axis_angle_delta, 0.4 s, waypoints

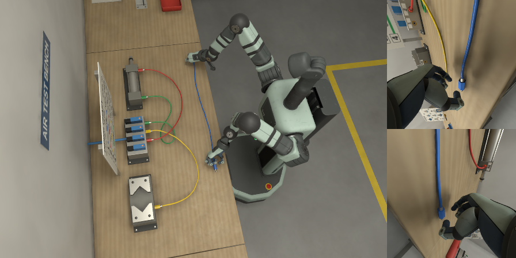R 391 -531 28, -11 -68 -72, 98 2 -17, 17, tips 14 19 90, 14 60 92, 5 36 62, -8 34 55. L 390 146 29, -10 68 -72, -98 4 18, 17, tips 14 -19 91, 14 -60 92, 5 -37 62, -8 -34 55. Base. Camera 666 551 1522, -12 -38 -92, -98 17 6

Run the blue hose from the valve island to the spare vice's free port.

right position: 0.1 0.2 -2.4; rotation: -0.39 -0.14 0.91 1.2; gripper: 1.7; thumb: 0.0 0.0 0.0; index: 0.0 0.0 0.0; middle: 0.0 0.0 0.0; ring: 0.0 0.0 0.0
left position: 0.0 0.2 -2.5; rotation: 0.18 0.17 -0.97 1.5; gripper: 1.7; thumb: 0.0 0.0 0.0; index: 0.0 0.0 0.0; middle: 0.1 0.1 0.0; ring: 0.0 0.0 0.0
base: 0.0 0.0 0.0
